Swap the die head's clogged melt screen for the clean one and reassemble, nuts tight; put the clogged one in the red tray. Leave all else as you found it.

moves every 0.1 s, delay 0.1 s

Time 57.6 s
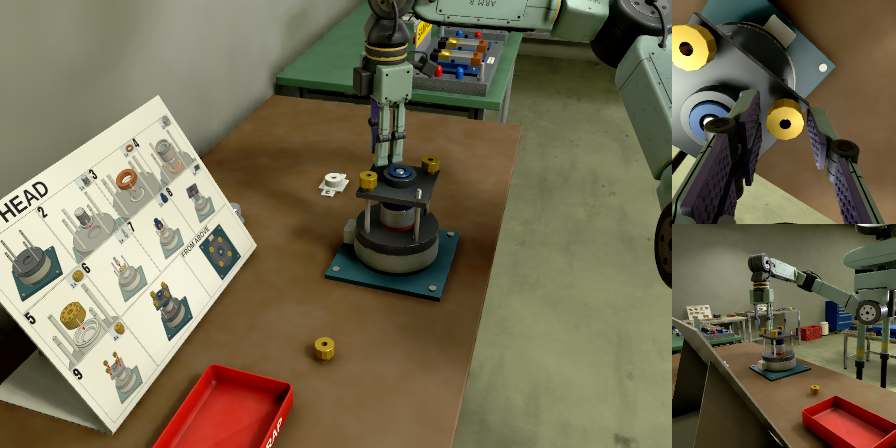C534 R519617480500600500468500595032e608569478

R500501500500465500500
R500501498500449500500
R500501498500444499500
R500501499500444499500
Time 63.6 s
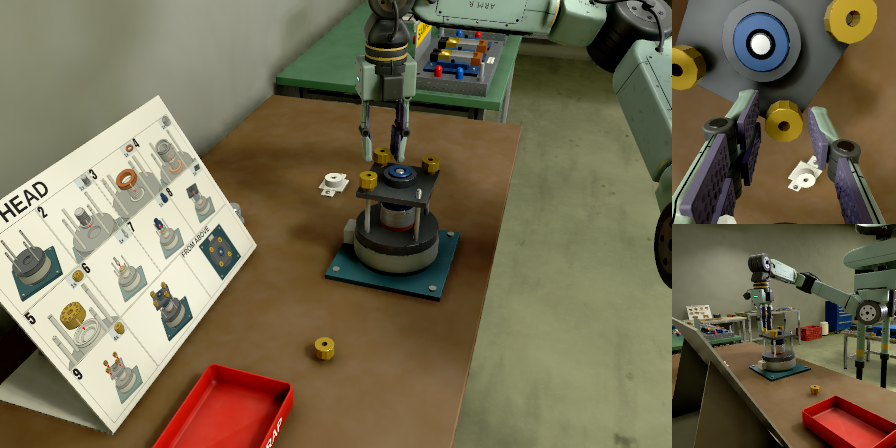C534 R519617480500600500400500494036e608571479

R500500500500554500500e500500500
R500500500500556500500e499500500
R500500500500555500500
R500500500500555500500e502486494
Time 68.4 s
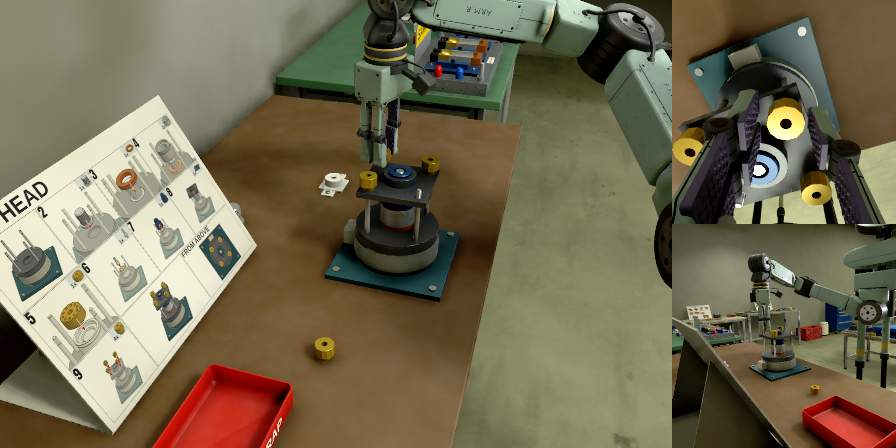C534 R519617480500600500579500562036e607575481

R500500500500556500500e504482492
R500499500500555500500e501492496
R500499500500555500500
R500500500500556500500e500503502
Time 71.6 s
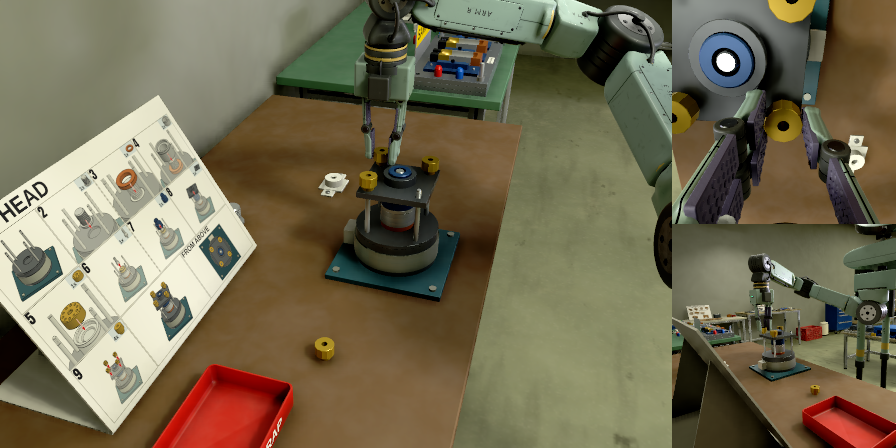C534 R519617480500600501402500519026e606577482

R501500499500444500500e500502501
R501500499500444500490
R500500499500445500500e500497499
R500500499500443499500e500497499
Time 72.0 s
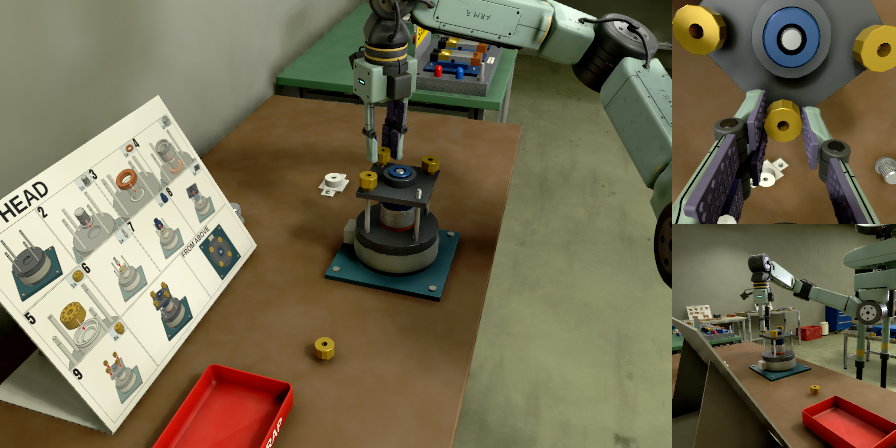C534 R519617480500600500420500440026e606581483

R500500499500445500500
R500500499500445500500e500500500
R500500499500446499500e500497499
R500500499500445500500e499501500
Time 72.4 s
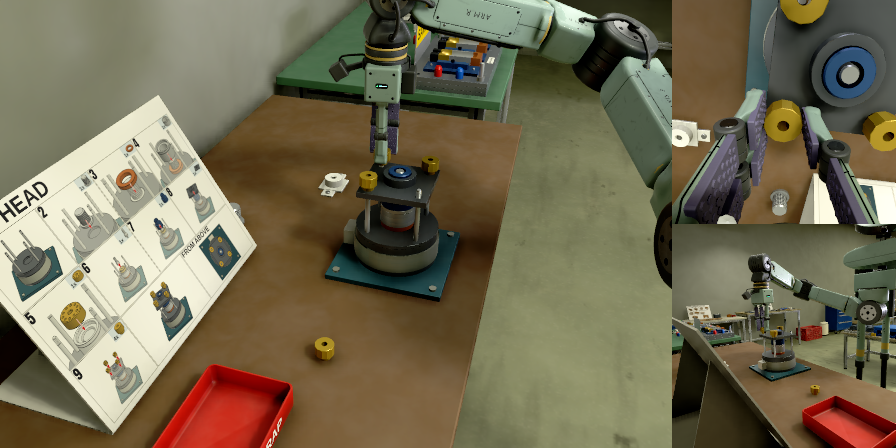C534 R519617480500600500501500400026e606580483

R500500499500445500500e500498499
R500500499500444500500
R500500499500445500500e499500500
R500500499500444500500e500497499
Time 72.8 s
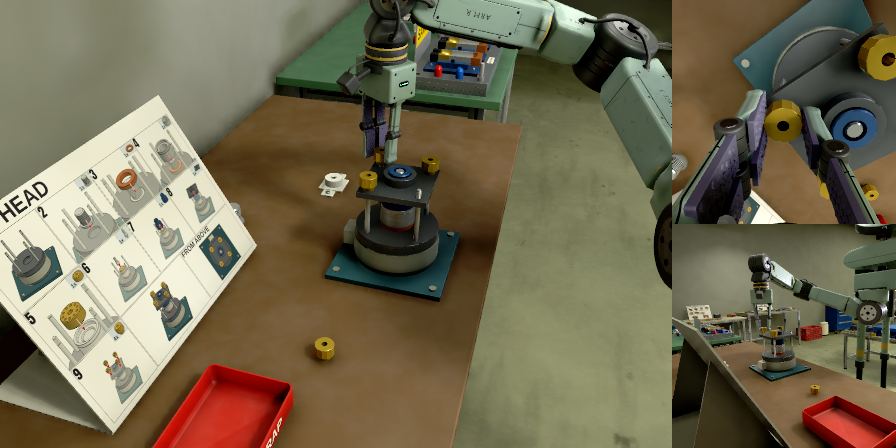C534 R519617480500600500573500432026e606581483

R500500499500444500500e499499500
R500500499500445500500e500497499
R500500499500445500500
R500500499500445500500e499500500
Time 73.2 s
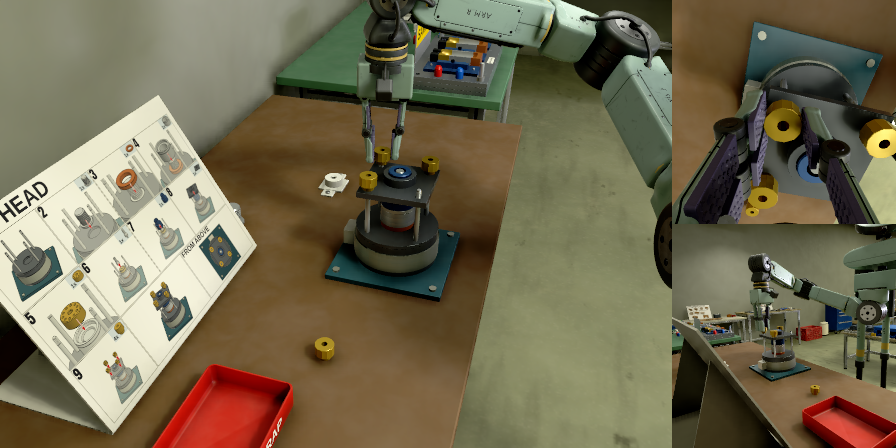C534 R519617480500600500600500498026e606580483

R500500499500444500500e500498500
R500500498500445500500
R500500498500445499500e499498499
R500500498500445499500
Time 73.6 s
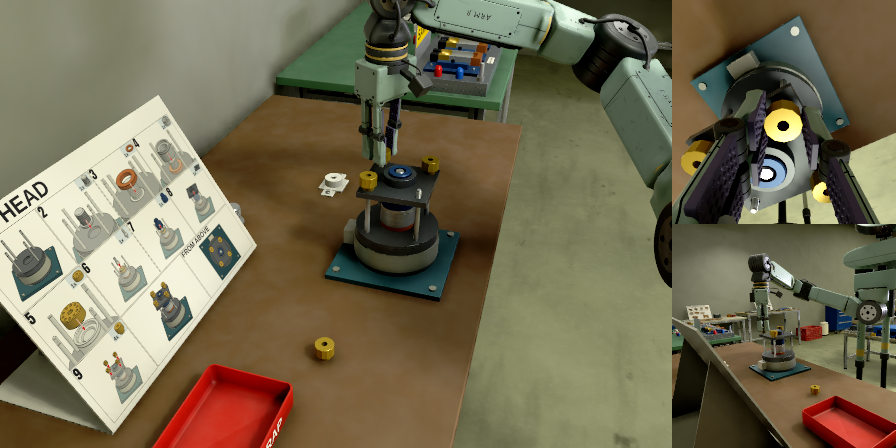C534 R519617480500600500561500579026e606580483

R500500499500448500500e498504501
R500498499499468500500
R500495499499489500500
hold
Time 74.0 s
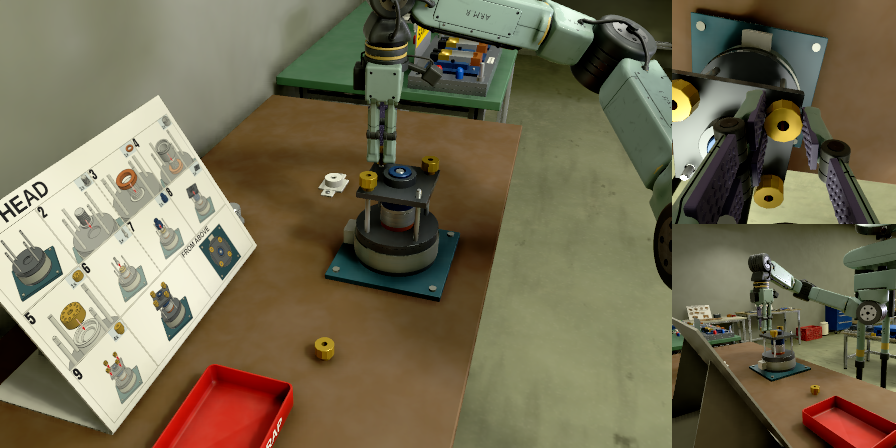C534 R519616480500600500516500599026e605581483

R500498499
hold
hold
R500492499
R499485499500502500500
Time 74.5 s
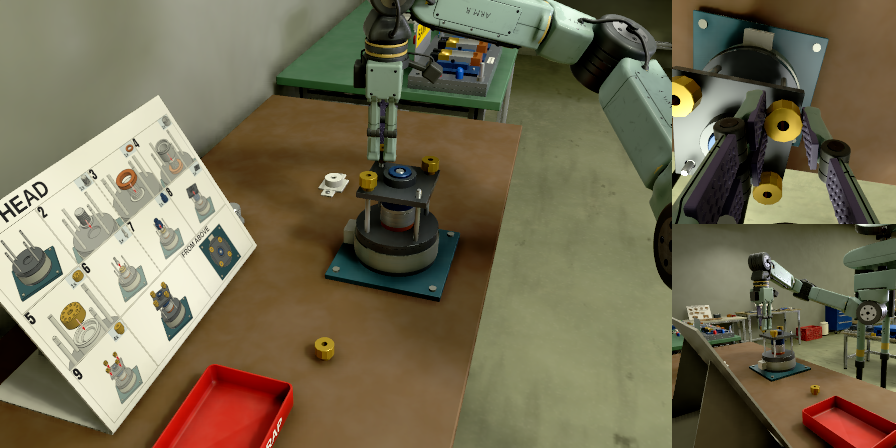C534 R519615480500600500516500599026e605581483

R494486505500509500500
R488494512500515500500
R481505520500518500500
R476513525500518500500
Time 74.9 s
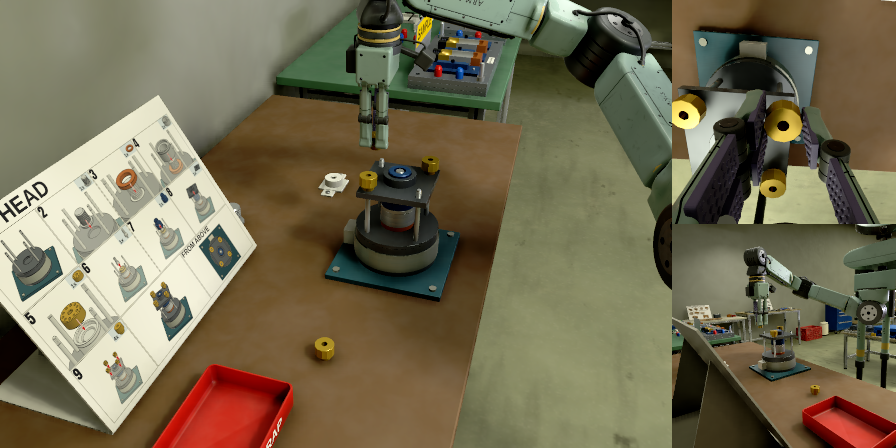C534 R514612485500600499534500594026e600578481

R474520527501518500500
R474526527501518500500
R476531525501518501500
R479535522501518501500
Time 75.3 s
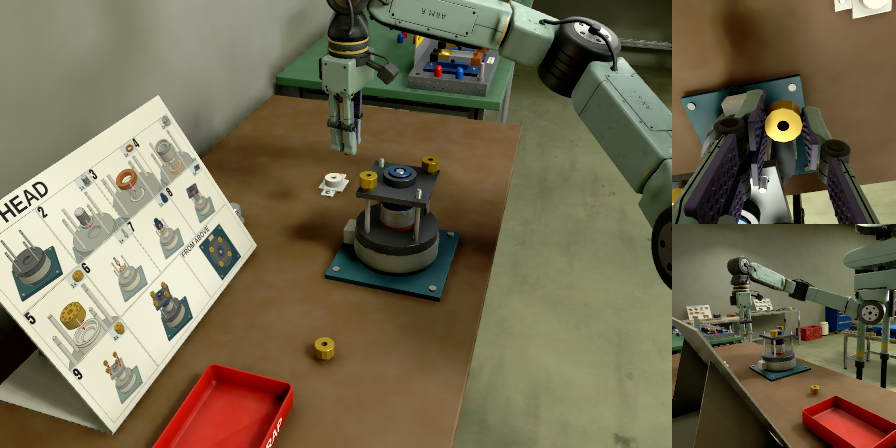C534 R504621495501600499555500583026e591581481

R484538518501518501500
R487542515501519500500
R490544511501518500500
R493544507501518501500
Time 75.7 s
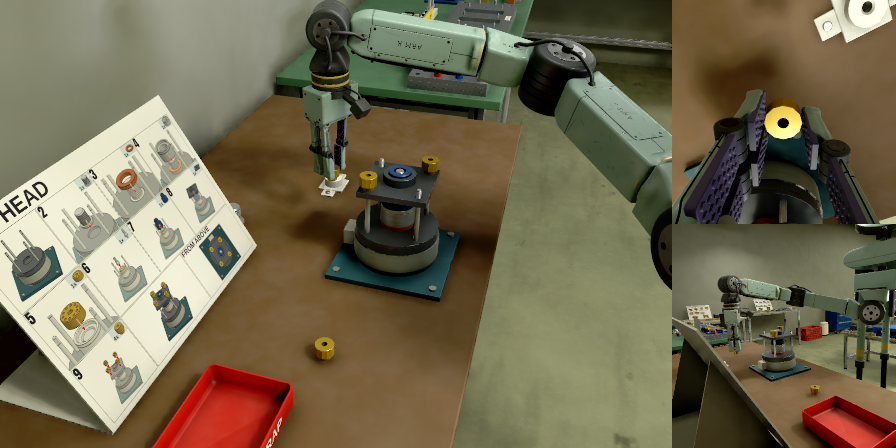C534 R497640503501600500578499563026e584591482

R496539504500517501500
R498532501500514501500
R499522500500508500500
R500513500
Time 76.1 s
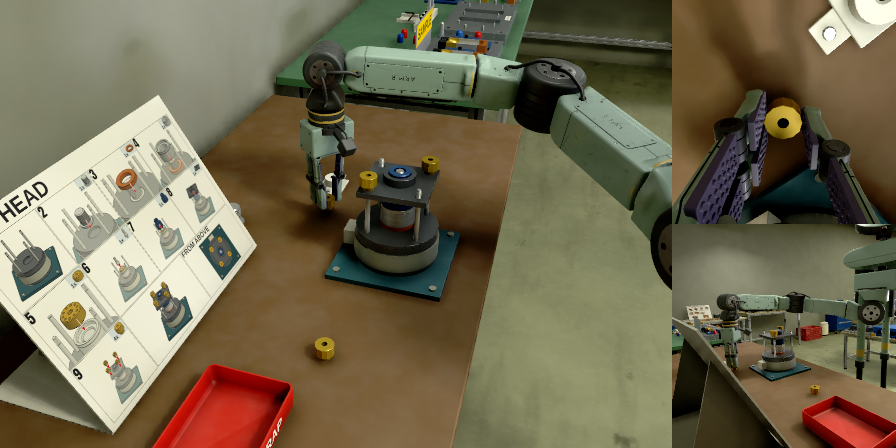C534 R496653504500600500588500547026e584597483

hold
R500504500
hold
hold
R500504500500500500514
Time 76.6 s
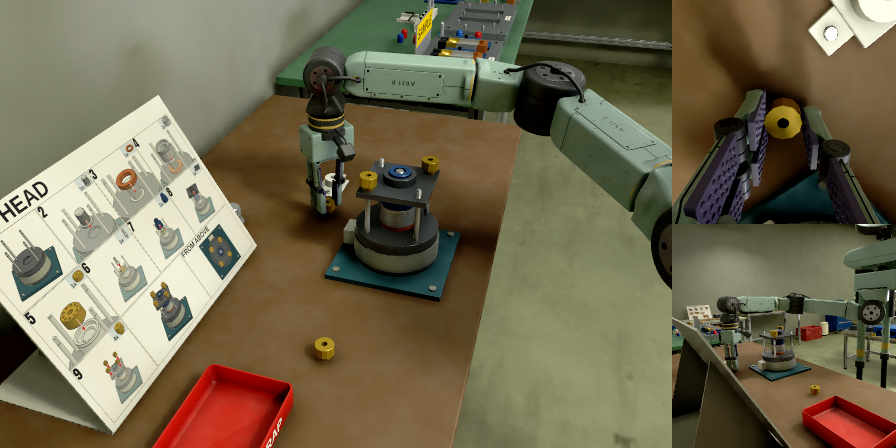C534 R496654504500600500589500546026e584598483

R500504500500500500511
hold
hold
hold
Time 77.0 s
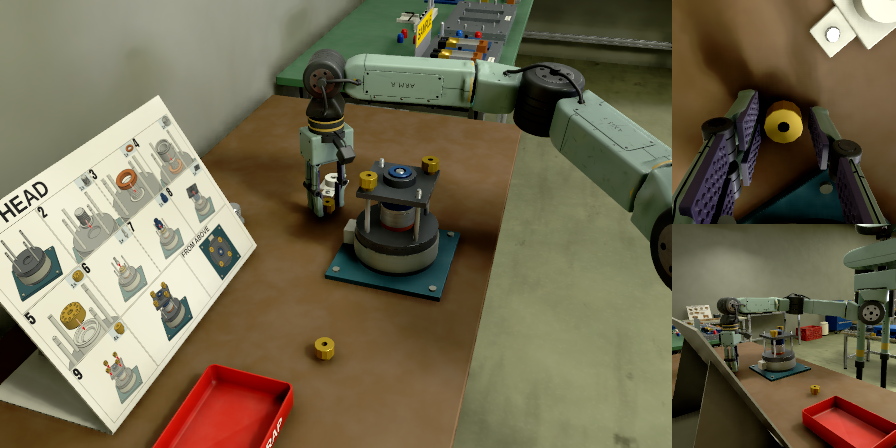C534 R496656504500600500589500546037e584598483

hold
R500495500
R500485500
R501477499500504500500
R501474499500510500500
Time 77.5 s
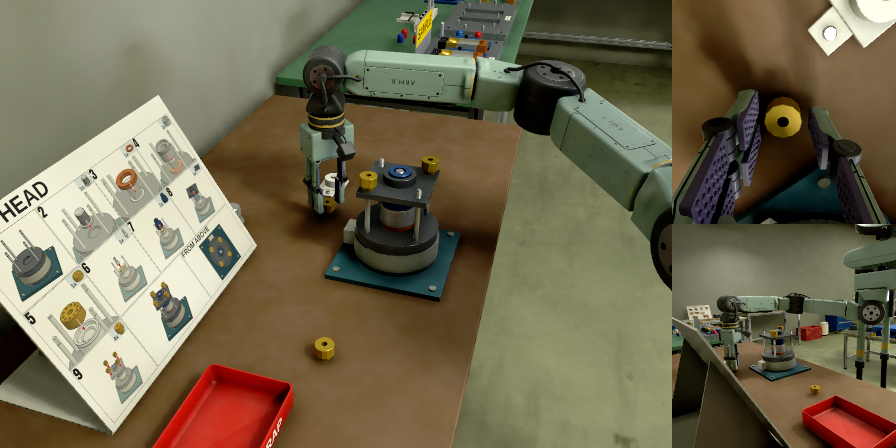C534 R496653504500600500589500546037e584597483

R502472499500515500507
R504472498500518500500
R506473497500519500500
R507473495500519500500
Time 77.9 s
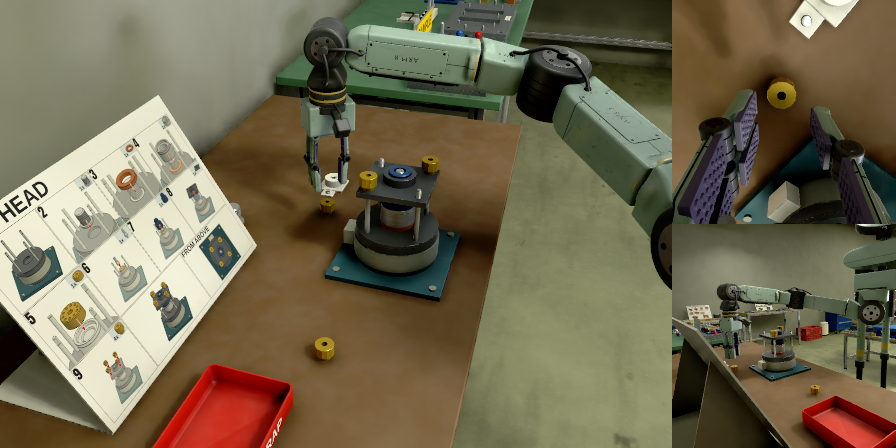C534 R497639503500600500597500524044e585589482

R509474493500518500500
R510475493500518499500
R512476492499519499500
R514477491500518500500
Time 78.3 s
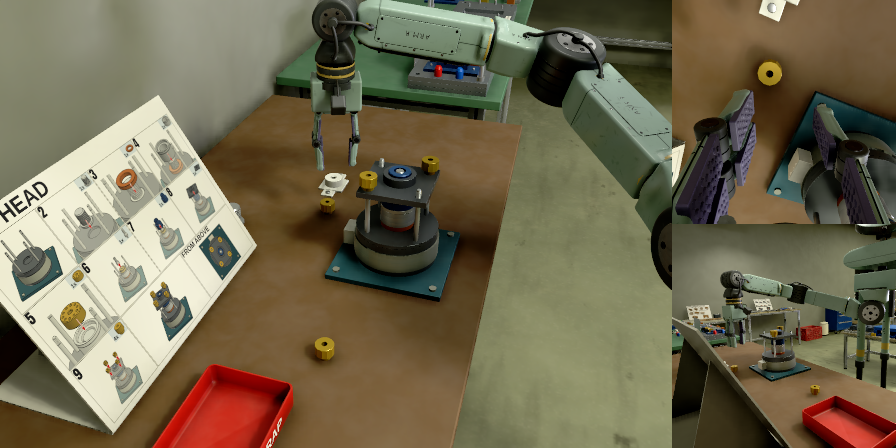C534 R501628500500600500600500495044e589582481

R515478489500518500500
R516479489500519500500
R516481488499519500500
R517483487499518500500
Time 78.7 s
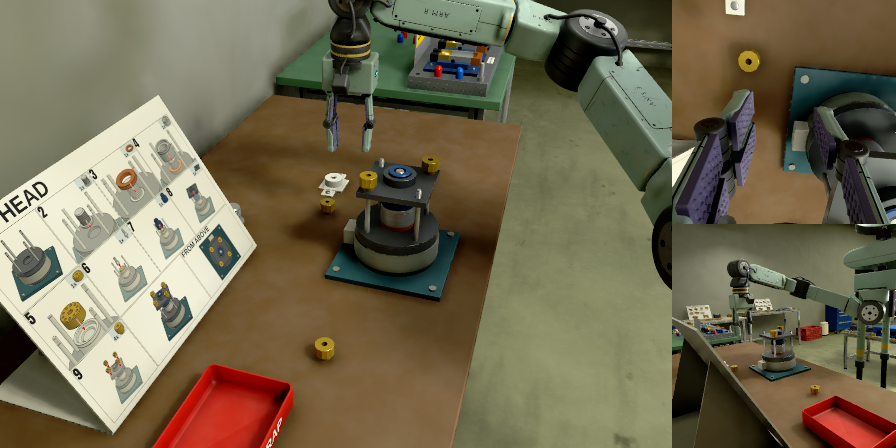C534 R507620496500600501596501471044e594578480

R519483486500518500500
R520485486500519499500
R519487486499518499500
R519488486499518500500
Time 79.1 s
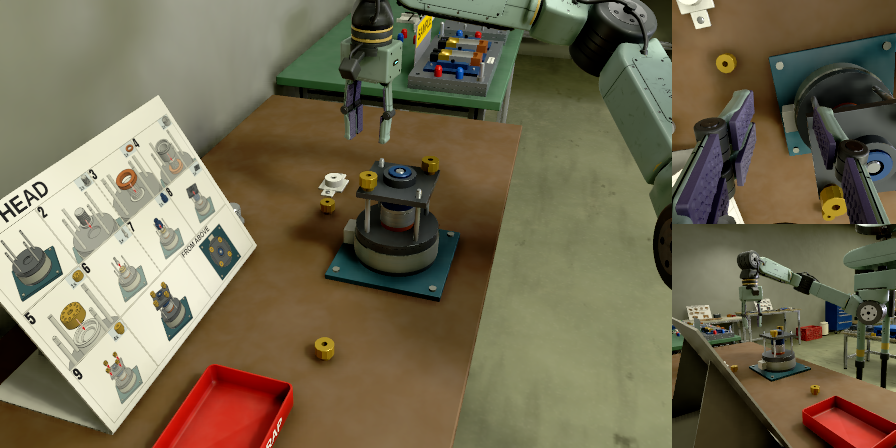C534 R515613490500600501584501446044e602572479

R521488485499519500500e520492498
R522489485499519500500e519500501
R522492485499518499500e517505503
R522494485500518499500e516508504
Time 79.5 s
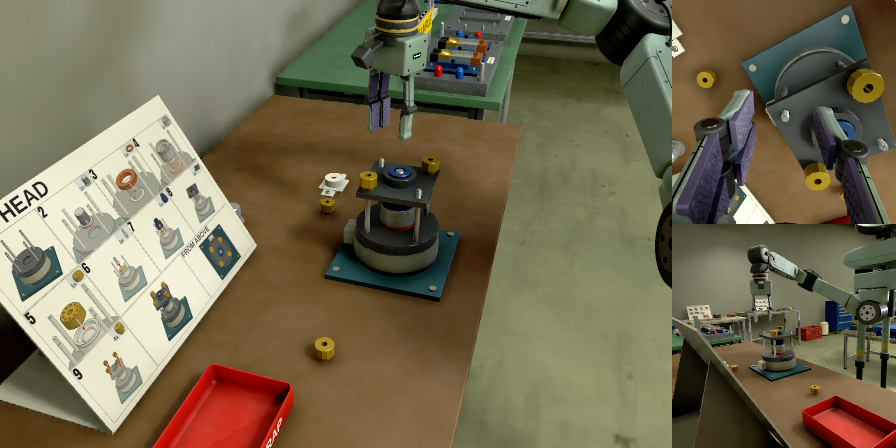C534 R525607483499600500563501422044e613569478

R521496485500518500500e517504501
R521498485499519500500e518504500
R519502487499519499500e516502499
R514505490499519499500e513502500
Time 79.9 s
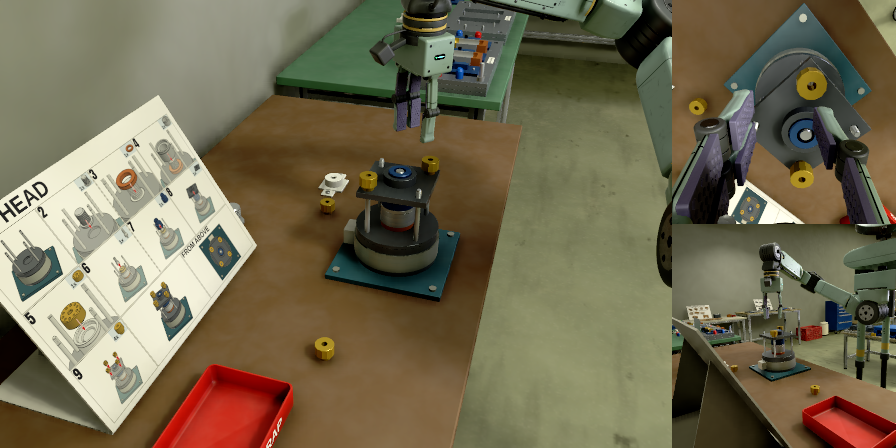C534 R533605477499600501542501409044e619571478

R509508494500516500500e509505502
R504511497500512500500
R501510499499508500500
R500505500499504500500
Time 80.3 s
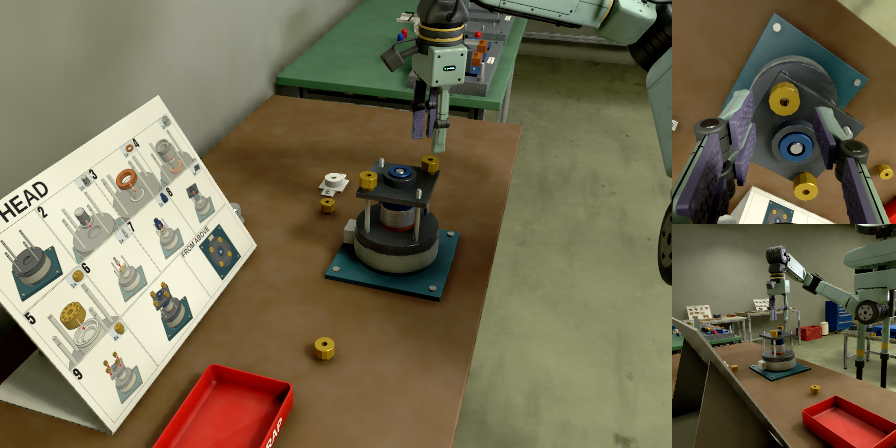C534 R537609473500600501519501402044e624572479

hold
hold
R501508500500500500492
R502516500
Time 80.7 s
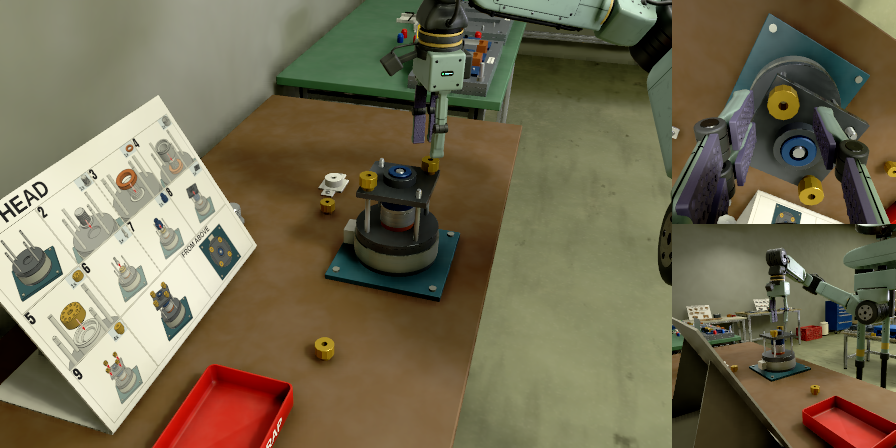C534 R537610473500600500516500401044e625573479

R502517500
R500513500
R500507500
hold
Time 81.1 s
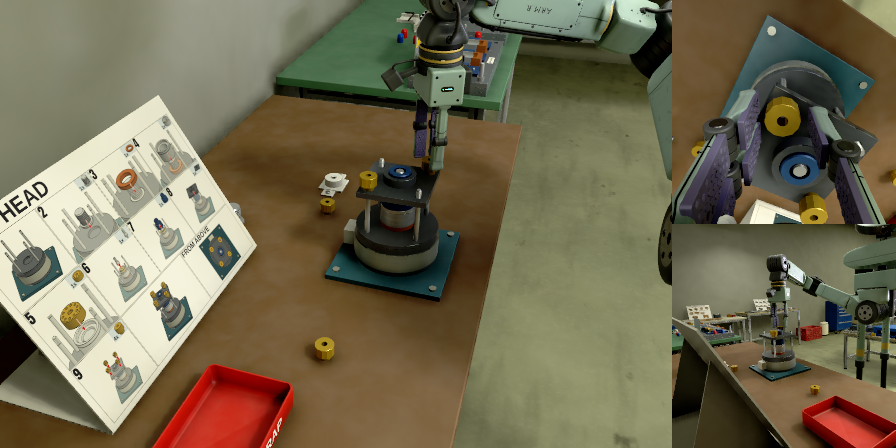C534 R538616473500600500516500401036e626576480

hold
hold
R499500500500498500482
R499500500500493500500
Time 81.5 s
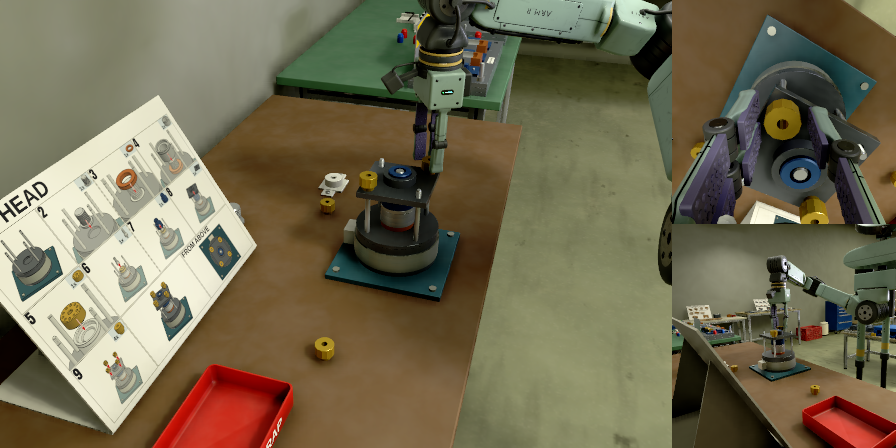C534 R538617473500600500517500401036e626576480

R500500500500475500500
R500500500500456500500e495513505
R500500499500447500500e497505502
R501500499500445499500e498502501
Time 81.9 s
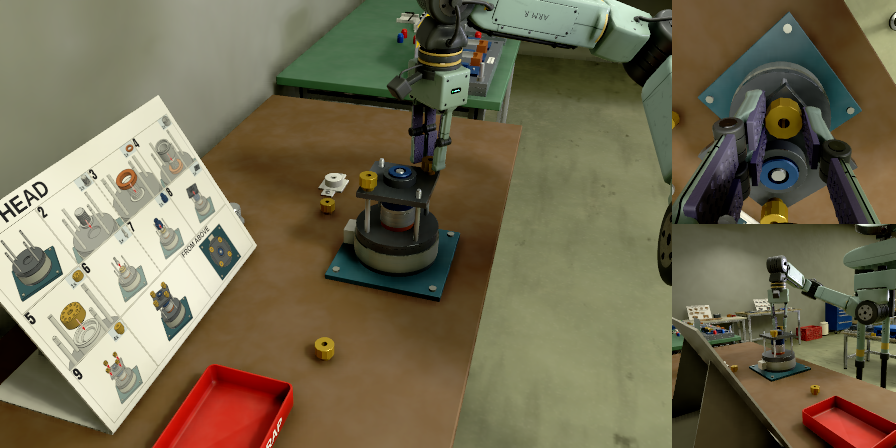C534 R538617473500600500558500418027e625579481

R501500499500445500500e500500500
R501500499500445500500e500503501
R501500499500445500500e500498499
R501500499500445500500e501495498
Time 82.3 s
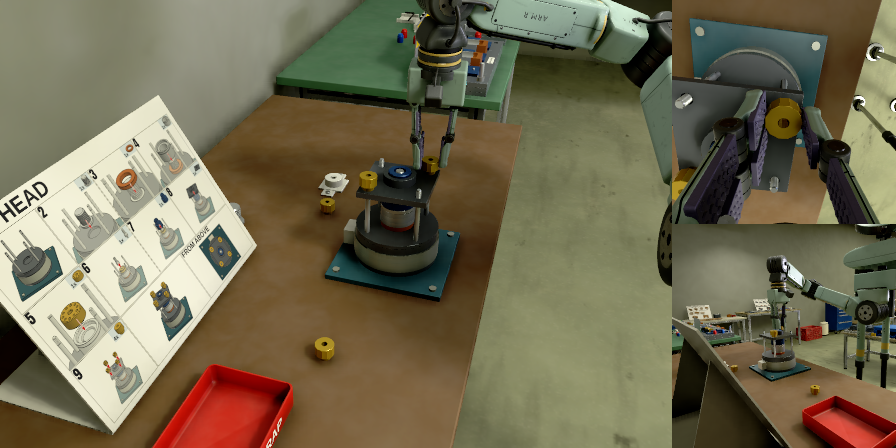C534 R538617474500600500599500487026e624580482

R501500499500445499500e500499500
R501500499500445499500e499500500
R501500499500444499500e499501500
R501500499500445499500e498505502
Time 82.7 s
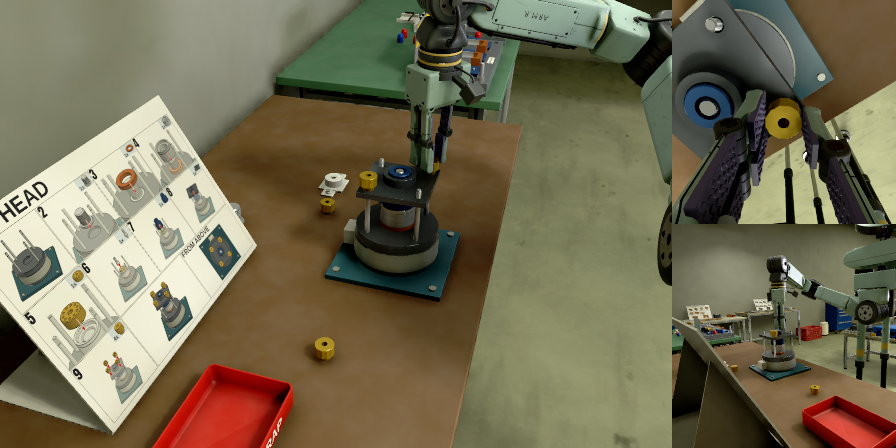C534 R537617474499600500576500565026e625580481

R501500499500446499500e499501501
R501500499500449499500
R501500499500468499500
R501500499500489499500
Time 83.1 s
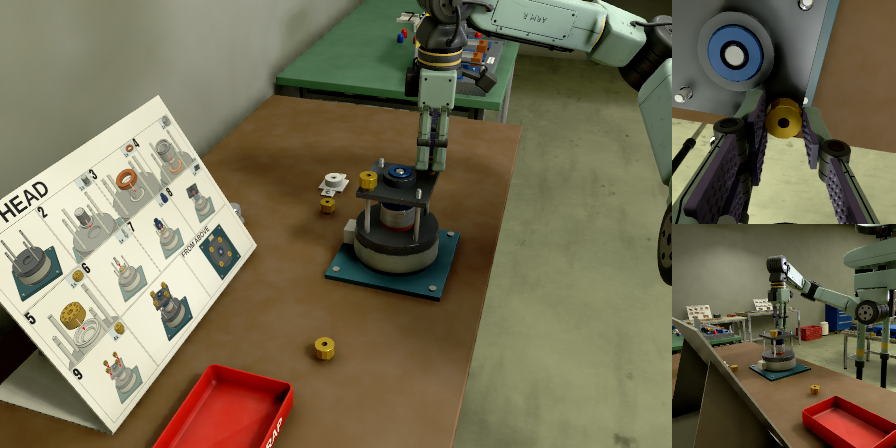C534 R537617474500600500511500599026e624582482

hold
hold
R501500499500501500514
R501500499500501500510
